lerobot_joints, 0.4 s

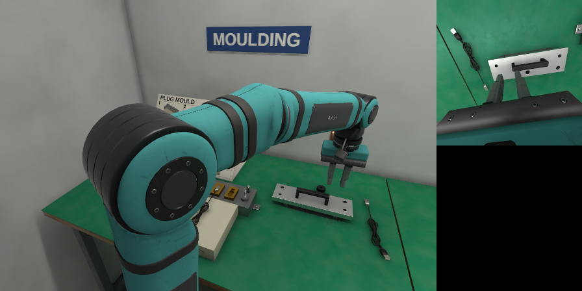R joints 45 -2 105 0 77 -30, 463 -407 931, 0 0 -100, 27 96 0, 25. Base. Camera -141 -118 1382, 87 8 -48, 8 -100 -3
{"j1.pos": 45.5, "j2.pos": -1.9, "j3.pos": 104.8, "j4.pos": 0.2, "j5.pos": 77.0, "j6.pos": -29.7, "grip.pos": 22, "forward.pos": 0.0, "left.pos": 0.0, "turn_left.pos": 0.0}

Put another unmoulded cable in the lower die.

{"j1.pos": 51.6, "j2.pos": 4.9, "j3.pos": 97.8, "j4.pos": 0.3, "j5.pos": 77.2, "j6.pos": -36.8, "grip.pos": 22, "forward.pos": 0.1, "left.pos": 0.0, "turn_left.pos": 0.0}
